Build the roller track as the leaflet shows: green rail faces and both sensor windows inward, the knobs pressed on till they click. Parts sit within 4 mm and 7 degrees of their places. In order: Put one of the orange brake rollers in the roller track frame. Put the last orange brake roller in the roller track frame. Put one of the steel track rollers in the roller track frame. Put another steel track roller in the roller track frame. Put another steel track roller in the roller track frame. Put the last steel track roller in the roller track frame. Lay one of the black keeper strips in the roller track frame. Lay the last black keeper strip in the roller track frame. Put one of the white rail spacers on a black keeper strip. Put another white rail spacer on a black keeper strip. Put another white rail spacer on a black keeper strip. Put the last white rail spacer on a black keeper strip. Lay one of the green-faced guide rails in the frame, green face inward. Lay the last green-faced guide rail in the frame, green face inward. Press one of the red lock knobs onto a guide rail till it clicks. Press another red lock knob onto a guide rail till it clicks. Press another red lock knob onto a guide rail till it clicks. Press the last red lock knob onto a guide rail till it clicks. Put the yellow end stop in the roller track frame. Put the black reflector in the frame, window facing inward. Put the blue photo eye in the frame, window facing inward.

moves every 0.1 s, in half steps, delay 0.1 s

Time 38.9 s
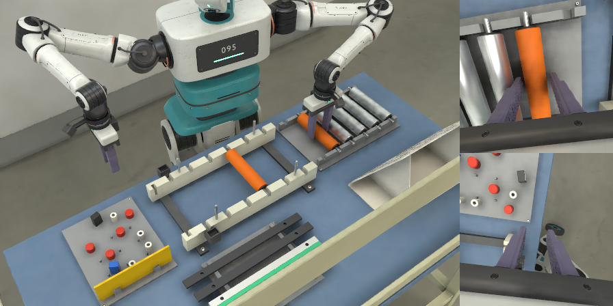C547 R404774494500600500445500584039e355696550 L567807554500600501416500445052e615725610

hold
L500500500500500500478
hold
hold
hold
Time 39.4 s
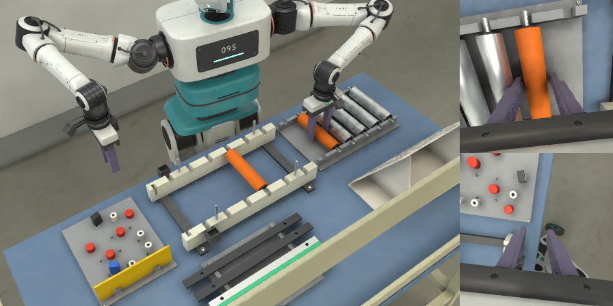C547 R404774494500600500445500584039e355696550 L567807554500600500416500445039e615725610

hold
hold
L500488500
L500468500
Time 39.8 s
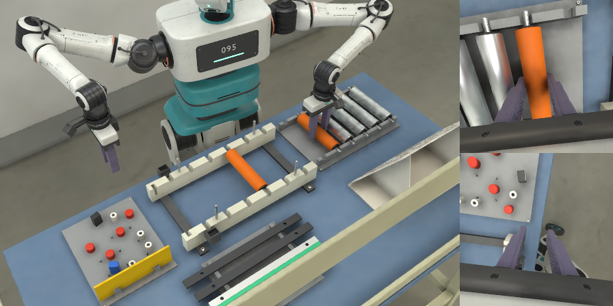C547 R405774494500600500445500584039e355696550 L567806554500600500416500445039e615725610

L500448500
L500432500
L500432500e500472508
L500448500
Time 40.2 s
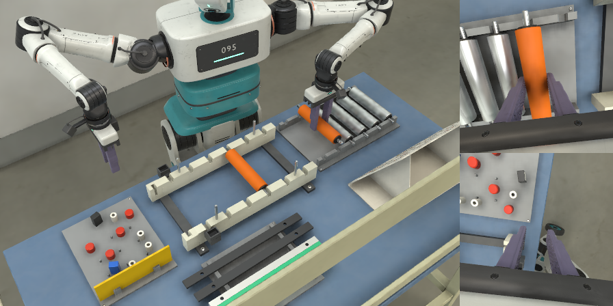C547 R405774494500600500445500584039e355696550 L567793554500600500416500445039e615721612

L500468500
hold
hold
L500498500
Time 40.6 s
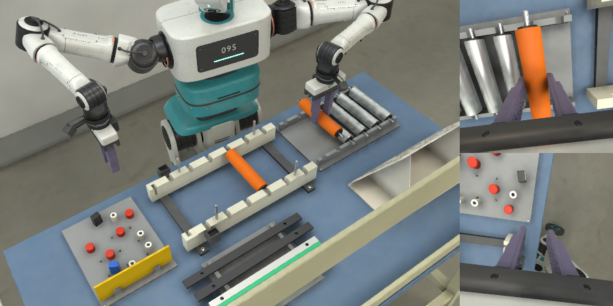C547 R405774494500600500445500584039e355696550 L567789554500600500416500445039e615719612

hold
L497484497498500501500
L491460492
L474444481
L448440463499500502500
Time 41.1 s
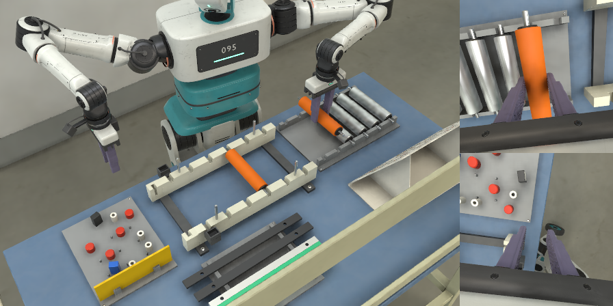C547 R405773494500600500445500584039e355696550 L566784553500600499416499445039e615717608

L429448450
L421462444499500502500e476460390
L416474441e468464391
L414482440497500503500e459472395
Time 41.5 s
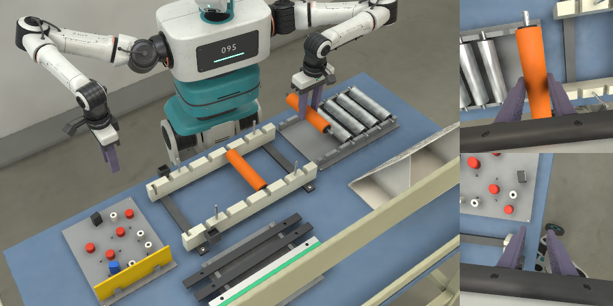C547 R405773494500600500445500584039e355696550 L550774542499600499416498445039e610708584

L413490438497500503500e452478401
L413494436497500505500e446484407
L413496438e439486414
L413498438497500503500e435490419
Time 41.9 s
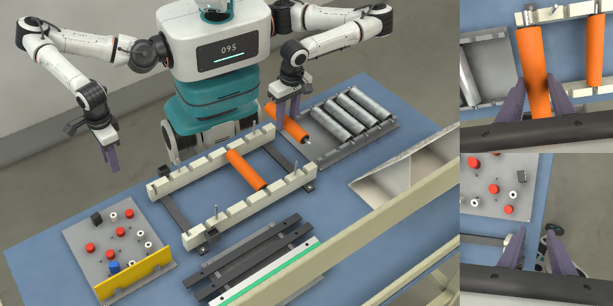C547 R405774494500600500445500584039e355696550 L531772528497600498416496445039e597704562

L413500438497500503500e431494427
L413500436497500503500e428498433
L414502435497500503500e426500440
L414504435497500503500e422500446
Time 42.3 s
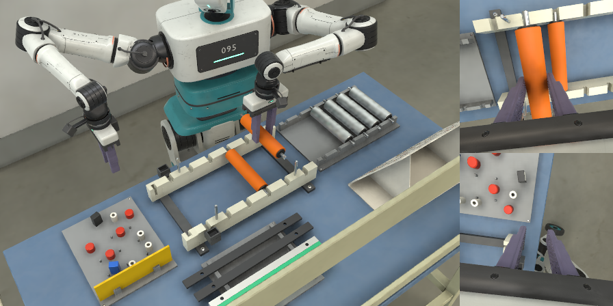C547 R404774494500600500445500584039e355696550 L511772514495600497417495445039e580703546

L415506437497500503500
L415510437495500504500
L417514437
L419522436497500503500
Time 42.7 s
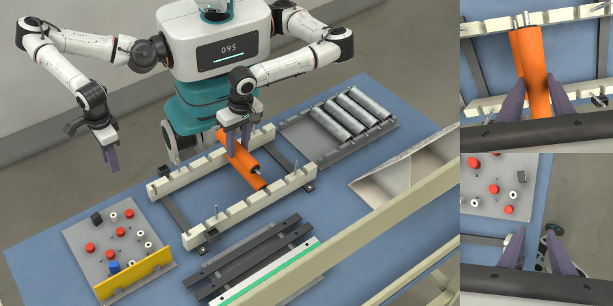C547 R404774494500600500445500584039e355696550 L492775501494600496417492445039e561706536

L422534439497500503500
L429548444495500504500
L448558457
L474564476
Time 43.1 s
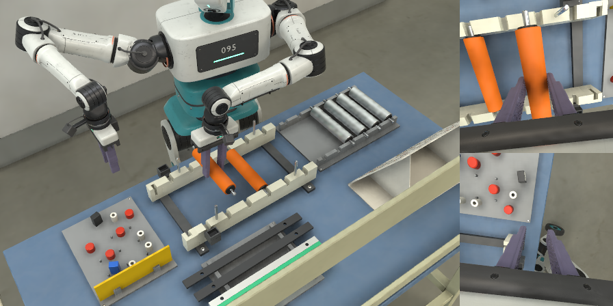C547 R404774494500600500445500584039e355696550 L475783488492600495417490445039e543713531

L495562489
L503556495
L504544499
L502528499
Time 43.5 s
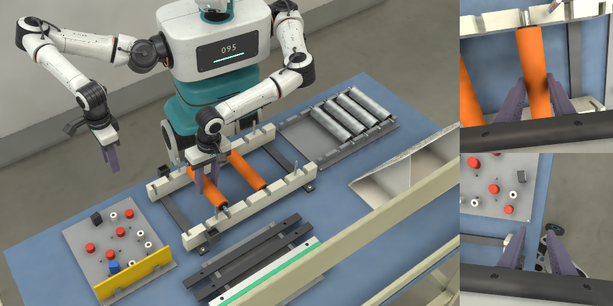C547 R405774494500600500445500584039e355696550 L473797487491599494417490445039e542720530

L502514499
L502504499
hold
hold
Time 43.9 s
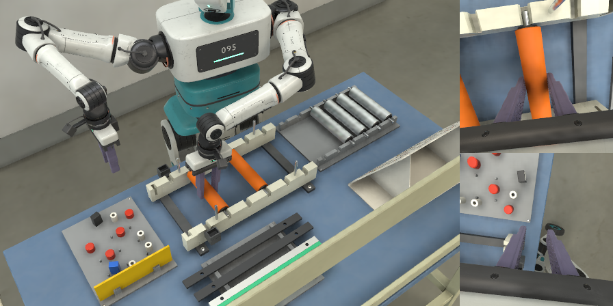C547 R404774494500600500445500584039e355696550 L473800487491599494417489445039e542721530

L500502500500500500515
L500502500500500500513
hold
hold
L502482501
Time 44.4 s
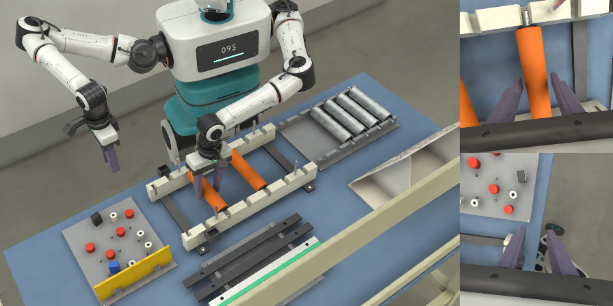C547 R404774494500600500445500584039e355696550 L473800486491599494417489445052e542721530

L503452503
L507432504
L515428510
L534440525502500499500
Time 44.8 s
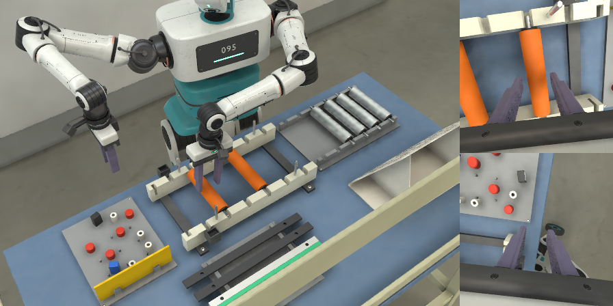C547 R404774494500600500445500584039e355696550 L475787488491599494417489445052e545714531

L563460544
L583480557503500497500
L589492562e590478530
L587500564503500497500
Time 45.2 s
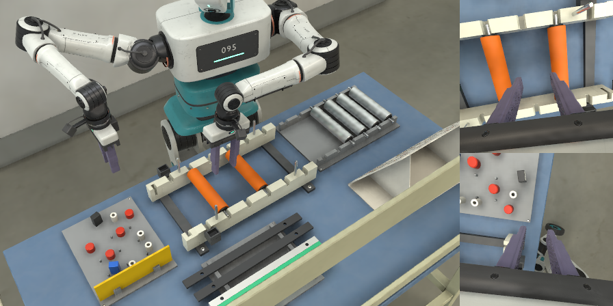C547 R405774494500600500445500584039e355696550 L492781499492600494417491445052e564708536

L588504566503500497500
L589508563503500497500
L591512563503500497500
L589514563505500496500
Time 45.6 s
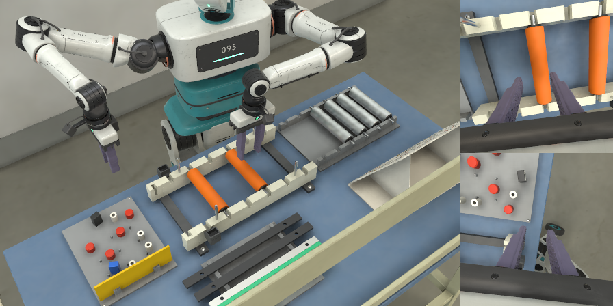C547 R405774494500600500445500584039e355696550 L511782513494600495417492445052e583707547

L589514563
L589514563503500497500e571504573
L589514563503500497500e568500582
L589512563503500497500e561510586
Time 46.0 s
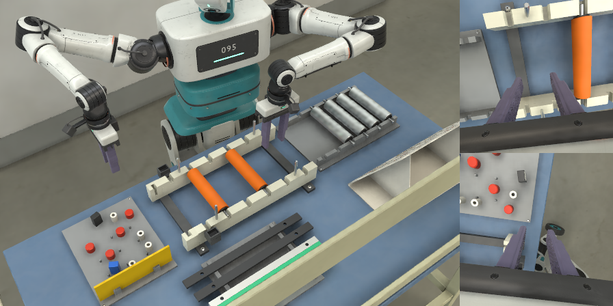C547 R405774494500600500445500584039e355696550 L528785525495600496417494445052e596709559

L589512563503500495500e559514595
L589514563e551516604
L589514563503500497500
L589512563505500496500
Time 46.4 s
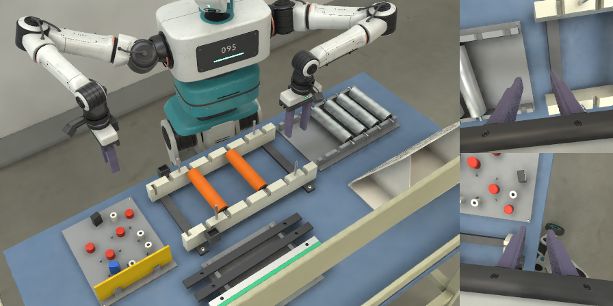C547 R404774494500600500445500584039e355696550 L550788541497600497417496445052e612713588

L587512564
L589512562503500495500
L589512562
L581512557503500497500
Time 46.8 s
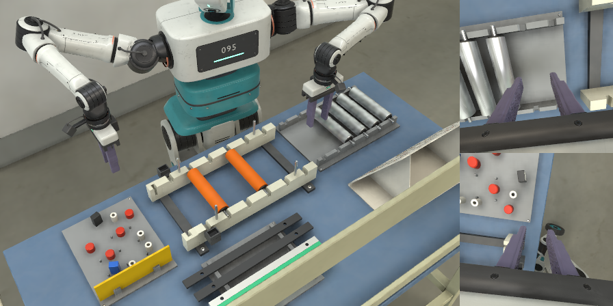C547 R404774494500600500445500584039e355696550 L569790555499600498417498445052e615719617

L569510551
L547508534
L523504514
L505500503501500498500
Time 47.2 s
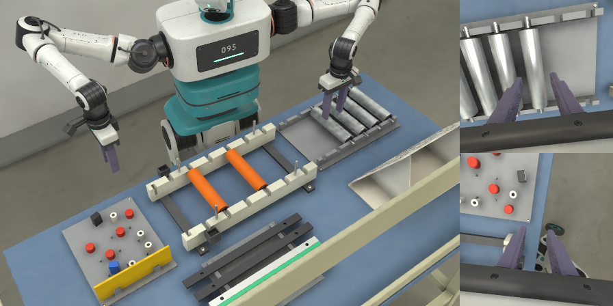C547 R404773494500600500445500584039e355696550 L580792563499600499416499445052e611723632

hold
hold
L501526498
L501552496
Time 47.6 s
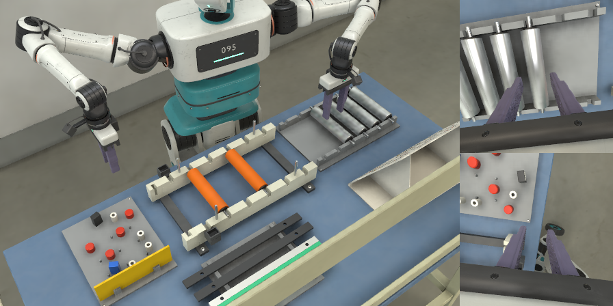C547 R404774494500600500445500584039e355696550 L580794563500600500416500445052e612723631

L501558496
L499550498
L500538500
L500526500
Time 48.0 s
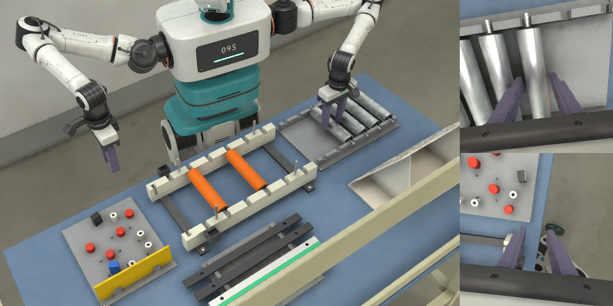C547 R404774494500600500445500584039e355696550 L580804562500600500416500445052e612724629

L500514500
hold
hold
L500498500500502500478
hold
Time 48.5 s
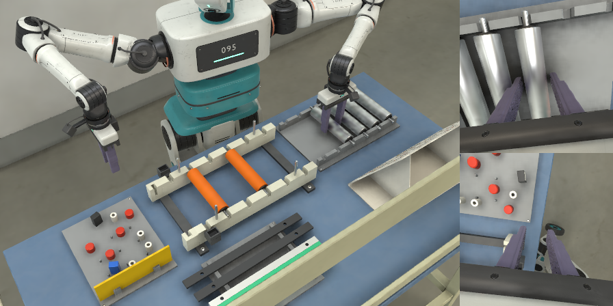C547 R404774494500600500445500584039e355696550 L580807562500600500416500445052e612725628

hold
hold
hold
L500500500
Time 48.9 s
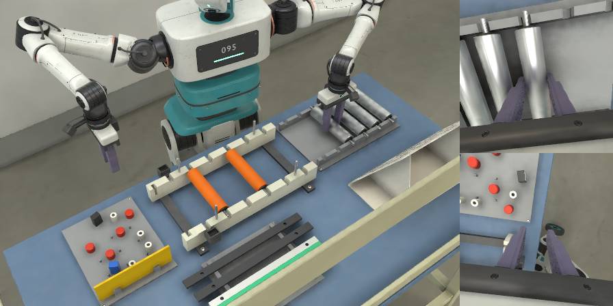C547 R405774494500600500445500584039e355696550 L580807562500600500416500446039e612725628

L500496500
L500480500
L500458500
L500440500
L500430500
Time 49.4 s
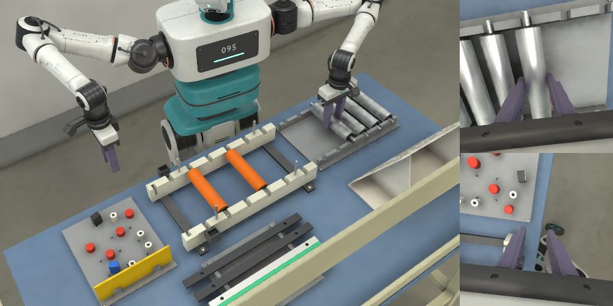C547 R405774494500600500445500584039e355696550 L580799562500600500416500446039e612724630

L500440500
L498458501
L500478500
hold
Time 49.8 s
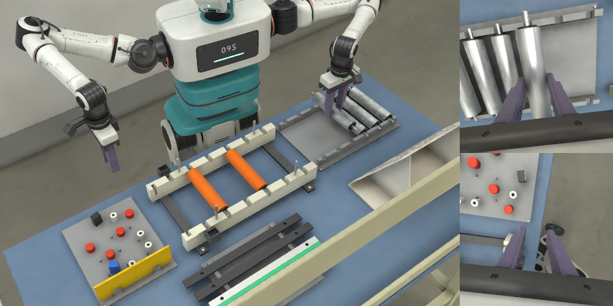C547 R404774494500600500445500584039e355696550 L580789562500600500416500446039e612723631

L499498498
hold
L498494499
L490474495498498501500
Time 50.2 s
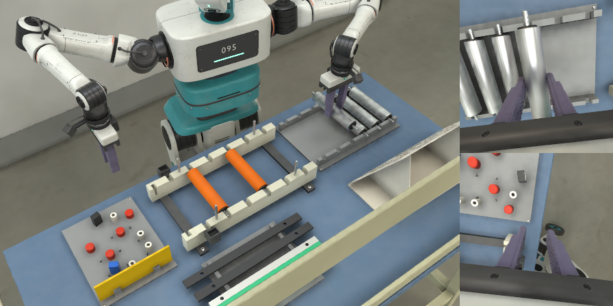C547 R405774494500600500445500584039e355696550 L580789562500600500416500446039e612723630

L479452485497500503500
L457444469497500505500e509470454
L434448453498500507500
L421458444497500505500
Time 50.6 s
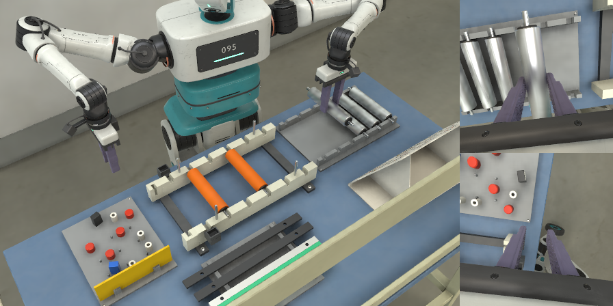C547 R405773494500600500445500584039e355696550 L571778556497600498416496445039e614717620

L414470442495500506500
L414478440494500508500e492460400
L412484440494500508500e483462401
L411488438496500507500e477466398
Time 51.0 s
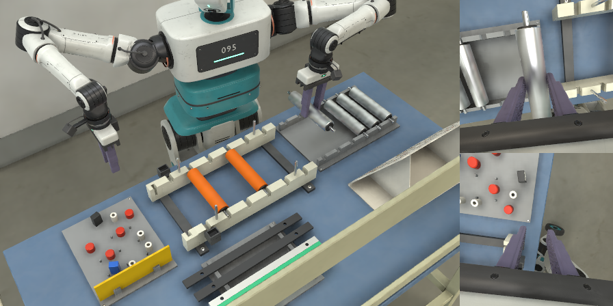C547 R405774494500600500445500584039e355696550 L552773543493600495417491446039e613708596

L411492437496500507500
L411494437494500508500
L411494437494500508500
L413494436494500508500e452486416
